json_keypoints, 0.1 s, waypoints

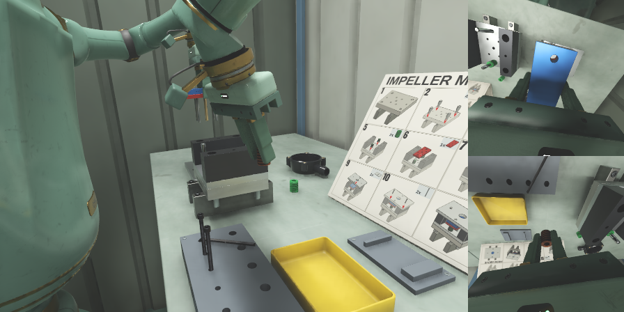R 423 -82 169, 32 10 -94, -28 96 0, 20. L 416 297 245, 0 0 -100, -1 100 0, 56. Base. Camera 265 -479 287, 26 92 -27, 95 -29 -7
{"right": {"points": [383.9, -94.0, 281.7, 428.4, -101.6, 168.8, 417.1, -63.2, 168.8]}, "left": {"points": [415.6, 296.9, 365.4, 415.2, 335.0, 245.4, 416.2, 259.1, 245.4]}, "base": [0.0, 0.0, 0.000]}

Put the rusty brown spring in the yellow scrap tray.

{"right": {"points": [392.6, -123.3, 271.1, 434.5, -123.0, 158.2, 429.5, -103.6, 158.2]}, "left": {"points": [416.1, 296.5, 367.6, 414.8, 329.4, 247.6, 416.4, 263.6, 247.5]}, "base": [-0.2, -0.4, 0.000]}
